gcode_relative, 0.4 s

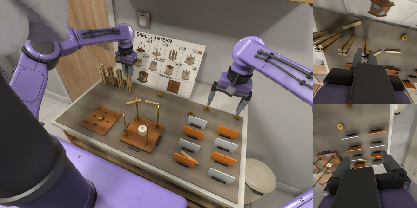R 515 -217 216, 0 0 -100, 0 -100 0, 94. L 634 268 137, 0 0 -100, -1 -100 0, 21. Base. Camera 39 -136 626, 65 26 -71, 40 -92 3

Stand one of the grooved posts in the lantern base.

T2 G91 G1 X-17.3 Y-13.3 Z64.4 A0.0 B0.0 C0.0 S0.1
